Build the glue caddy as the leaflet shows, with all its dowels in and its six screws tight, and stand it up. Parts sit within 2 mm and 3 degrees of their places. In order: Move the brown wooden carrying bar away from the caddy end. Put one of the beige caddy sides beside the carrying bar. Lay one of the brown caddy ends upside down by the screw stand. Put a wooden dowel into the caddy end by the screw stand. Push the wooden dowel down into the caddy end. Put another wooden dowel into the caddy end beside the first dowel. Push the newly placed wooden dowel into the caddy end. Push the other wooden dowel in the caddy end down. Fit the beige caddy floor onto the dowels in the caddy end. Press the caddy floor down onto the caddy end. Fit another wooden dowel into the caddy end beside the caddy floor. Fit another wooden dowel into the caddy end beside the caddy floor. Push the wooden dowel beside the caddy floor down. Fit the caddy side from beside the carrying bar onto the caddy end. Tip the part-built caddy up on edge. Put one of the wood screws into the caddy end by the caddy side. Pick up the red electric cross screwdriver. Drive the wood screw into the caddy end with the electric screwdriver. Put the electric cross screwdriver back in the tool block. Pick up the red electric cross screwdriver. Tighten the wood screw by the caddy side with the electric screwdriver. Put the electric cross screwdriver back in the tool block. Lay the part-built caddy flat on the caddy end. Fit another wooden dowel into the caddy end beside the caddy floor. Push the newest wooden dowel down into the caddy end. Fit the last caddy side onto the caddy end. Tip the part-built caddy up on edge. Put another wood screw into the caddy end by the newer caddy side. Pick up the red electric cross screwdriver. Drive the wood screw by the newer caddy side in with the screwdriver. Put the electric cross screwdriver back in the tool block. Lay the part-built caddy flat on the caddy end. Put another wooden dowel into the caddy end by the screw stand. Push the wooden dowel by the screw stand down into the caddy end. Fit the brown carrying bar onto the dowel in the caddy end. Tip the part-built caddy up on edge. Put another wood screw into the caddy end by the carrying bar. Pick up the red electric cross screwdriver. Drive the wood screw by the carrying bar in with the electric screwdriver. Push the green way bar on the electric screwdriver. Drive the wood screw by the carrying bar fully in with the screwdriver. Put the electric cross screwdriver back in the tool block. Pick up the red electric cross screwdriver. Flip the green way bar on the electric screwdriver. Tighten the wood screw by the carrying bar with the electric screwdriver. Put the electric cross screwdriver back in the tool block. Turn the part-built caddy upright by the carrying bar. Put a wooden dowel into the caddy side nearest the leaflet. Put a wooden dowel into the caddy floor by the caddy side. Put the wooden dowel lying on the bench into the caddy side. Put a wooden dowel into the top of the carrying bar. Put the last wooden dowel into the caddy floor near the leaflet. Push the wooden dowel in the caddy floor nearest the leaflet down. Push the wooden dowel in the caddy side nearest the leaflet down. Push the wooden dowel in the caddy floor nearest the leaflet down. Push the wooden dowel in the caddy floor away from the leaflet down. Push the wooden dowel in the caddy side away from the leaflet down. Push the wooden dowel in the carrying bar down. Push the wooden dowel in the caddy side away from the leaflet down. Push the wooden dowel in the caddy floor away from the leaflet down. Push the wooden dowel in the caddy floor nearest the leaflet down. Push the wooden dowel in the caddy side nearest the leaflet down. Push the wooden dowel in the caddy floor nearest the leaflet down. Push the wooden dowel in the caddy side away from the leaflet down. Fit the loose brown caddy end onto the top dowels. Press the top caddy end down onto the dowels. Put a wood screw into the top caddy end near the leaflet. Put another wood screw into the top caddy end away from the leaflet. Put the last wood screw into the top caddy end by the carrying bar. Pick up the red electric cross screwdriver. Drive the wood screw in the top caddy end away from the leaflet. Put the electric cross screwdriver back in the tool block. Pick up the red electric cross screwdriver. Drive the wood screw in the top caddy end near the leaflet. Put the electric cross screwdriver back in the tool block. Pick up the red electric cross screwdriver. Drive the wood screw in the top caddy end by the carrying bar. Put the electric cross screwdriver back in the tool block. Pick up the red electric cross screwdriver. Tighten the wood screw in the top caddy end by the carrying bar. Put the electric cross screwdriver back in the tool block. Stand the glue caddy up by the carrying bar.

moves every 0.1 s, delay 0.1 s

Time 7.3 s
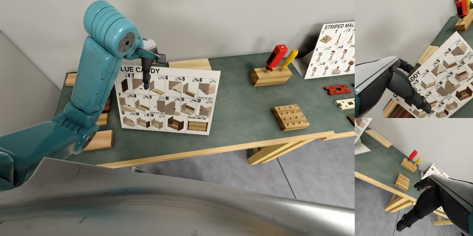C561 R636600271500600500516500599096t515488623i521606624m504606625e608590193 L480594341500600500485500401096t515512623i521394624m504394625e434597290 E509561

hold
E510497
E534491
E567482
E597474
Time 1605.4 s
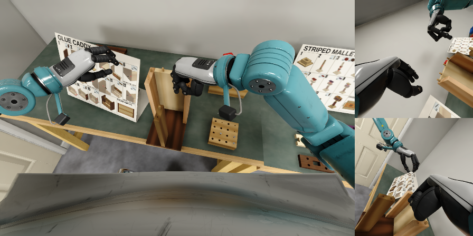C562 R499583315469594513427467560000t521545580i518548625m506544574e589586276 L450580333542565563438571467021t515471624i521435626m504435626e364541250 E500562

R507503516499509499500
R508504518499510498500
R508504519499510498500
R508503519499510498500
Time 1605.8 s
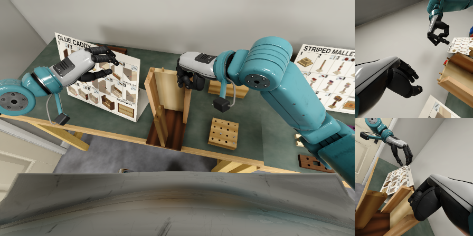C562 R502585322473595515435470570000t521545580i518548625m506544574e588586277 L450580333542565563438571467021t515471624i521435626m504435626e364541250 E500562

R507502518499510498500
R507502518499509499500
R507503518499509499500
R507503518499510498500
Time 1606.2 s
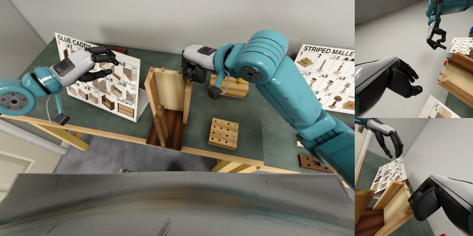C562 R506586330477596517445473579000t521545580i518548625m506544574e586586278 L450580333542565563438571467021t515471624i521435626m504435626e364541250 E500562

R507503518499510498500
R508503518499510498500
R508503518500510498500
R507506516500508498500
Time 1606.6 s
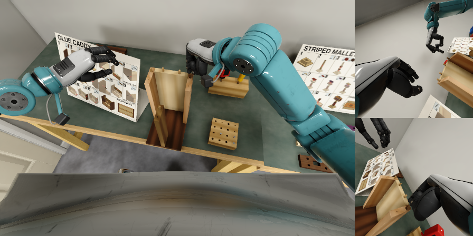C562 R509587338482597519457475587000t521545580i518548625m506544574e584585280 L450580333542565563438571467021t515471624i521435626m504435626e364541250 E500562

R506509513499507499500
R503510507
R501511501
R501509499
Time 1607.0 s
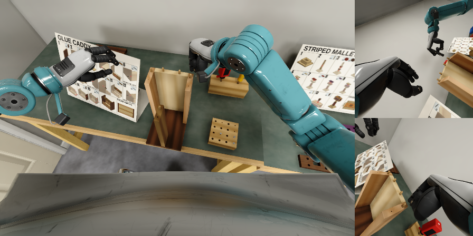C562 R511591341484597519462477589000t521545580i518548625m506544574e583586279 L450580333542565563438571467021t515471624i521435626m504435626e364541250 E500562

R500506499
R500503500
hold
hold
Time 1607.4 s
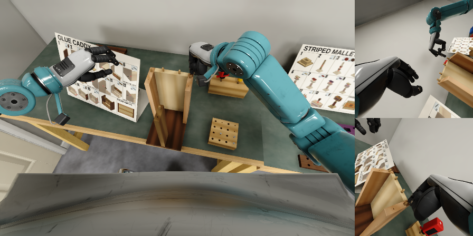C562 R511593341484597519462477589000t521545580i518548625m506544574e583587278 L450580333542565563438571467021t515471624i521435626m504435626e364541250 E500562

hold
R498502501
R497504502
R498505501
R499505501
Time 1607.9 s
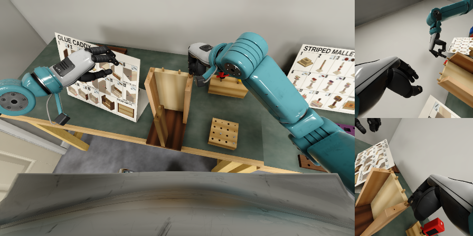C562 R510594342484597519462477589000t521545580i518548625m506544574e583587278 L450580333542565563438571467021t515471624i521435626m504435626e364541250 E500562

R499505500
R499505500
R500505500
Ri499501500
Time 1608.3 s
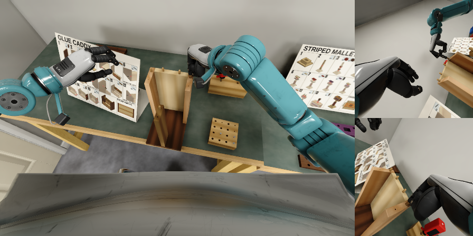C562 R510595342484597519462476589000t521545580i518547624m506544574e583588278 L450580333542565563438572467021t515471624i521435626m504435626e364542250 E500562

hold
Ri499500500
hold
R501507499i500499500
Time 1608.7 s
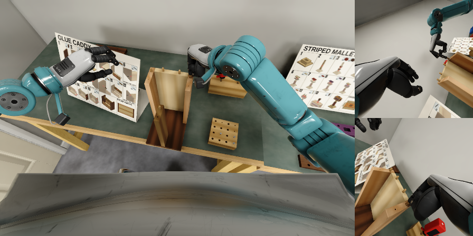C562 R510595342484597519462476589000t521545580i517547624m506544574e583588278 L450580333542565563438572467021t515471624i521435626m504435626e364542250 E500562

R501510499i499502501
R501513499
R501515499
R501515499i499503501
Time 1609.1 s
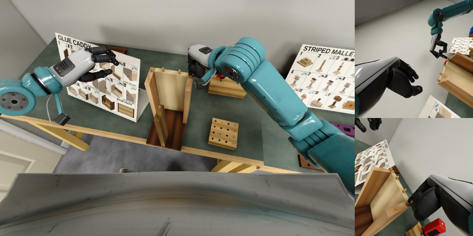C562 R510595342483596521462474589000t521545580i517546624m506544574e583588277 L450580333542565563438572468021t515471624i521435626m504435626e364542250 E500562

hold
R501515499
Ri499504501
hold
R501517500
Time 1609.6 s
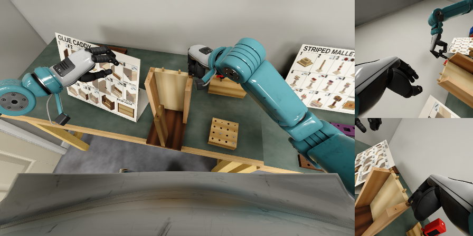C562 R510595342483596521462474589000t521545580i517547624m506544574e583588277 L450580333542565563438572467021t515471624i521435626m504435626e364542251 E500562

R501519500i499505501
R502519500
hold
hold
R501520500
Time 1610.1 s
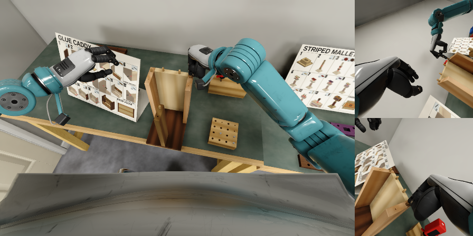C562 R510596343483596521462474589000t521544580i518546624m506544574e583588277 L450580333542565563438572468021t515471624i521435626m504435626e364542251 E500562

R501522501
hold
hold
R501518499i498507502
R501515499
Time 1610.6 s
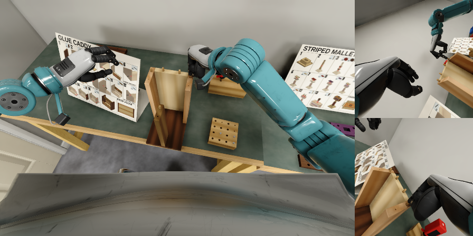C562 R510596343483596521462474589000t521544580i518546624m506544574e583588278 L450580333542565563438572468021t515471624i521435626m504435626e364542251 E500562

R501512500i498508502
R501509500
R501506500i498508502
R501502500i498509502
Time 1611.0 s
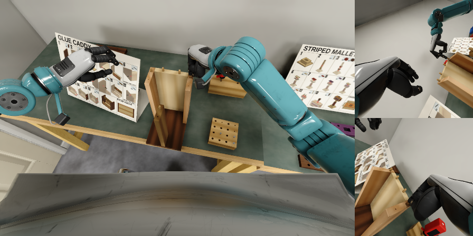C562 R510595342484597520462475589000t521544580i517547624m506544574e583588278 L450580333542565563438572467021t515471624i521435626m504435626e364542250 E500562

R501499500
R501496501i498508502
R499495501i498507502
R497495501i500501500
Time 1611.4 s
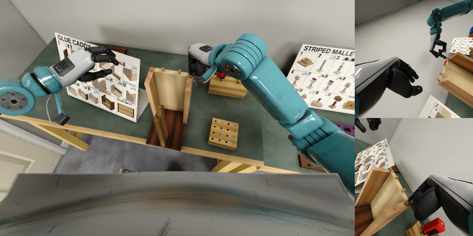C562 R510594342484597519462477589000t521545580i516552626m506544574e582587278 L450580333542565563438571467021t515471624i521435626m504435626e364541250 E500562

R494496503i501497499
R491498505i501495499
R489499505i501496499
R489499505
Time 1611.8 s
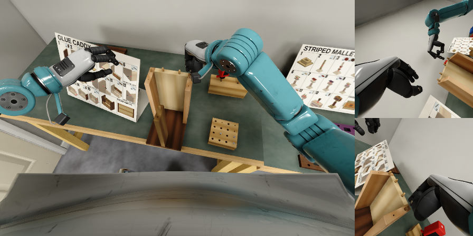C562 R507593344484597519462477589000t521545580i517549625m506544574e579587281 L450580333542565563438571467021t515471624i521435626m504435626e364541250 E500562

R489499505i500499500
R489500505
R490501505
R492501504
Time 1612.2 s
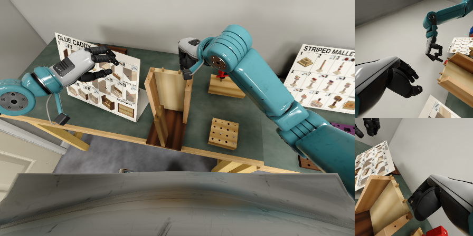C562 R502593346484597519462477589000t521545580i517548625m506544574e575586283 L450580333542565563438571467021t515471624i521435626m504435626e364541250 E500562

R495502502
R498503501
hold
hold
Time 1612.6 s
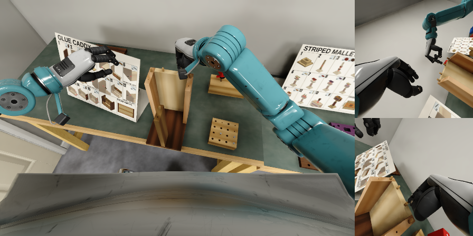C562 R501593347484597519462477589000t521545580i517548625m506544574e574586283 L450580333542565563438571467021t515471624i521435626m504435626e364541250 E500562

hold
R499502500
R499504499
R500505499
R500505499
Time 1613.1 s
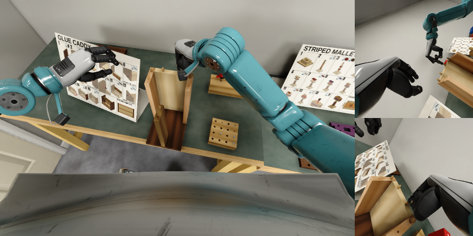C562 R501595346484597519462476589000t521545580i517548625m506544574e574587283 L450580333542565563438571467021t515471624i521435626m504435626e364541250 E500562

R500505499
R501506499
Ri500499500
hold
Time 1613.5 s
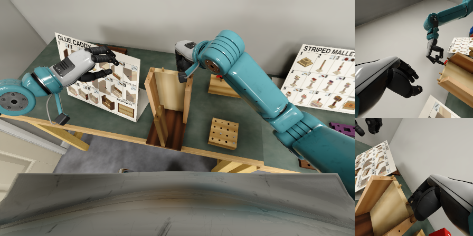C562 R501595346484597520462476589000t521545580i517548625m506544574e574587282 L450580333542565563438572467021t515471624i521435626m504435626e364542250 E500562

R500506500
hold
Ri500501500
R501509499
R501511499i499502501
R501514499
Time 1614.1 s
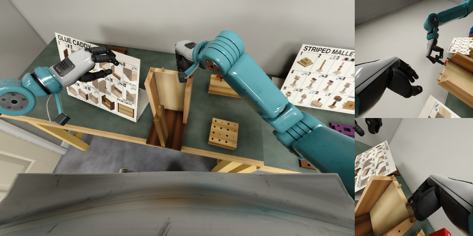C562 R501595347484597520462475589000t521544580i518546624m506544574e574588282 L450580333542565563438572467021t515471624i521435626m504435626e364542250 E500562

R501516499
hold
Ri500501500
hold
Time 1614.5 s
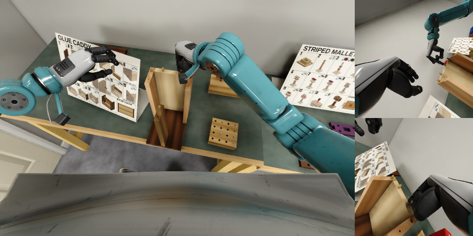C562 R500595347483596521462474589000t521545580i517547624m506544574e574588282 L450580333542565563438572467021t515471624i521435626m504435626e364542251 E500562

Ri500499500
R502516499i499500500
R502518499i499501501
R502521500i499502501
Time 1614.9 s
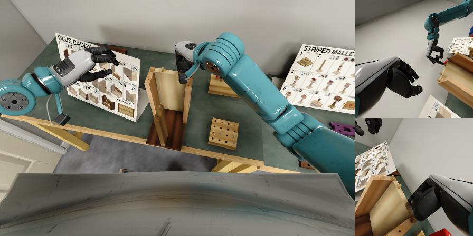C562 R501595347483596521462474589000t521545580i517547624m506544574e574588282 L450580333542565563438572467021t515471624i521435626m504435626e364542250 E500562

R502522500
R502523499i499503501
hold
Ri499504501
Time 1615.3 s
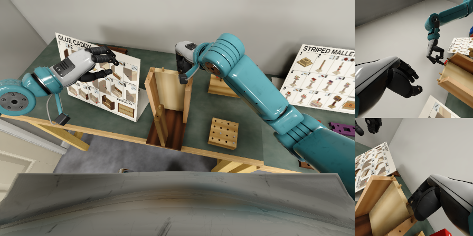C562 R501596347482596521462473589000t521544580i517546624m506544574e574588282 L450580333542565563438572468021t515471624i521435626m504435626e364542251 E500562

hold
R502522500i499504501
hold
R502523500i499505502
R502524500
Ri499506502
Ri499505502
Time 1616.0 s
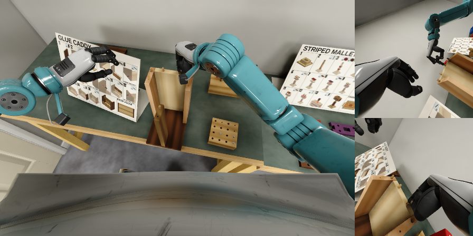C562 R501596347482596522462473589000t521544580i517546624m506544574e574588282 L450580333542565563438572468021t515471624i521435626m504435626e364542251 E500562

Ri499506502
hold
R502523500
R502521501
R503518501
R502514501
R501509500
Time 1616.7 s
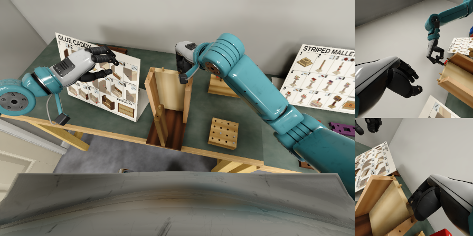C562 R501596347483596521462474589000t521545580i517547624m506544574e574588282 L450580333542565563438572468021t515471624i521435626m504435626e364542251 E500562

R501505500i499506502
R501501501
R501498501i499505501
R499495501
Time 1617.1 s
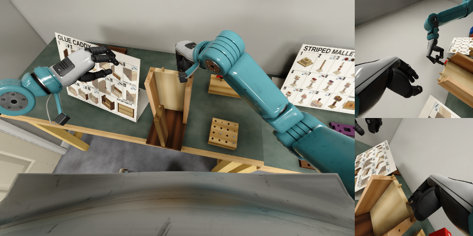C562 R501595347484597519462476589000t521545580i517550625m506544574e574587282 L450580333542565563438572467021t515471624i521435626m504435626e364541250 E500562

R497495500i499501500
R496496500i500499500
R492498502i500499500
R488498503i500499500
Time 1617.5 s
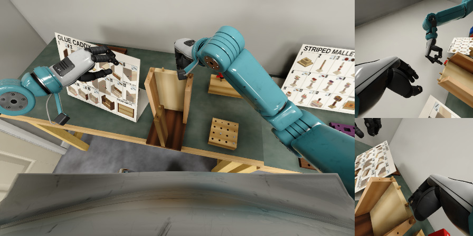C562 R500593346484597519462477589000t521545580i517549625m506544574e573587283 L450580333542565563438572467021t515471624i521435626m504435626e364541250 E500562

R486499503
R486500503
R486500503
R487500503
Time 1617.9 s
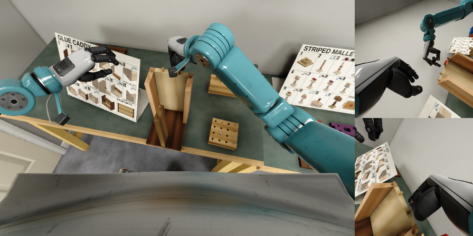C562 R494593348485597519462477589000t521545580i517548625m506544574e566585286 L450580333542565563438571467021t515471624i521435626m504435626e364541250 E500562

R486500503
R487500503e491496505
R489501502
R492502502
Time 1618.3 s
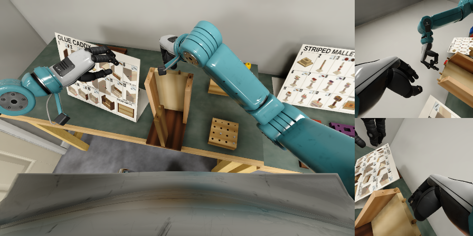C562 R488593349485597519462477589000t521545580i517548625m506544574e562584288 L450580333542565563438571467021t515471624i521435626m504435626e364542250 E500562

R495502501
R497502500
hold
hold
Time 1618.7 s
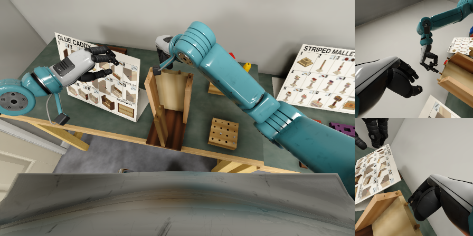C562 R486594350484597519462477589000t521545580i517548625m506544574e561584288 L450580333542565563438571467021t515471624i521435626m504435626e364541250 E500562

R500501500
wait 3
R501501500
R501503500
R501504500
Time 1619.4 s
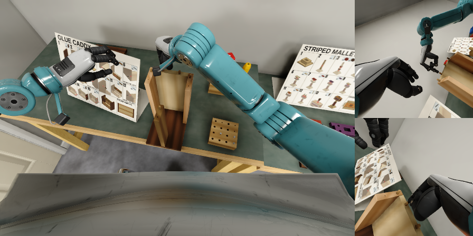C562 R486594350484597519462477589000t521545580i517548625m506544574e561585287 L450580333542565563438571467021t515471624i521435626m504435626e364541250 E500562

R500504500
R500505500
R500505500
R500505500
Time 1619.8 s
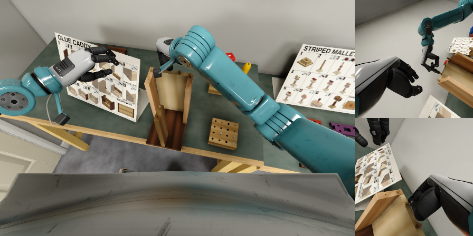C562 R486595350484597519462476589000t521545580i517547624m506544574e561585287 L450580333542565563438572467021t515471624i521435626m504435626e364541250 E500562

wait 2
R500508499i500499500
R500511499i500499500
R500513499i500501500
R500515499
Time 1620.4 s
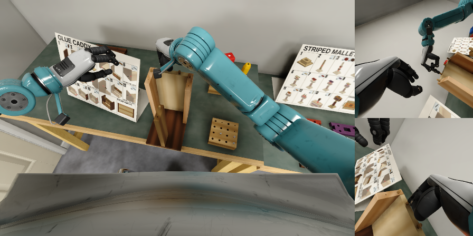C562 R486595350484597520462475589000t521545580i517546624m506544574e561585287 L450580333542565563438572467021t515471624i521435626m504435626e364542250 E500562

R500516499
Ri499504501
Ri499505502
Ri499506502
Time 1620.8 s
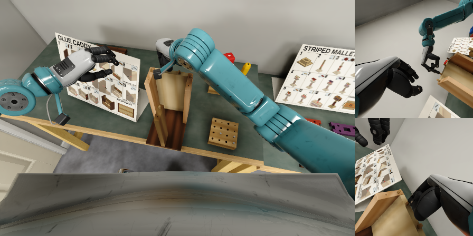C562 R486596350483596521462474589000t521545580i517547624m506544574e561586287 L450580333542565563438572467021t515471624i521435626m504435626e364542250 E500562

R501516499i499505502
R501518500i500503501
R502520500i499503501
R502522500i500502500
Ri499503501
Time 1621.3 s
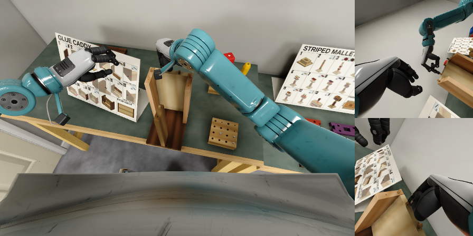C562 R486596350482596521462474589000t521545580i517547624m506544574e562586287 L450580333542565563438572468021t515471624i521435626m504435626e364542251 E500562

Ri500502501
R502522499i500502501
Ri499504501
Ri499503501
Ri499504501
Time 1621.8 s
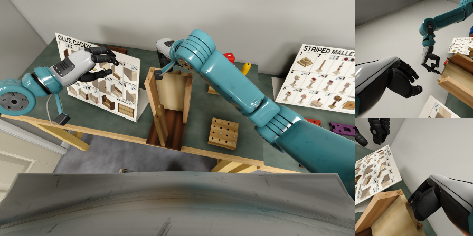C562 R486596350482596521462473589000t521545580i518547624m506544574e562586287 L450580333542565563438572468021t515471624i521435626m504435626e364542251 E500562

R502520500i500499500
R502517500i499503501
R502513500i501496499
R502509500i500499500
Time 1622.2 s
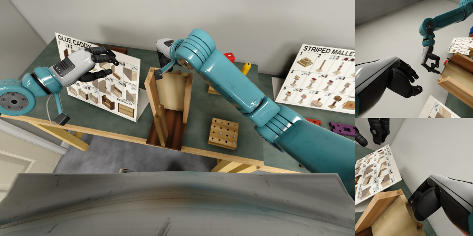C562 R486596350483596520462474589000t521545580i517547624m506544574e562586287 L450580333542565563438572467021t515471624i521435626m504435626e364542250 E500562

R502506500i501494498
R501502499i500496498
R501498500i501495498
R501496500i501495498
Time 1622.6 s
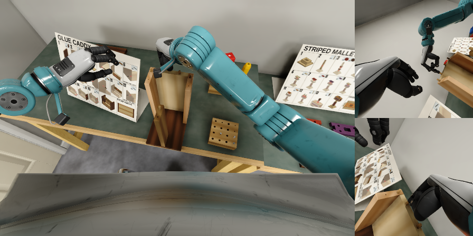C562 R486595350484597519462476589000t521545580i517546624m506544574e561585287 L450580333542565563438572467021t515471624i521435626m504435626e364541250 E500562

R499495499i501494498
R496495498
R492497499i499503502
R489500500i499506503
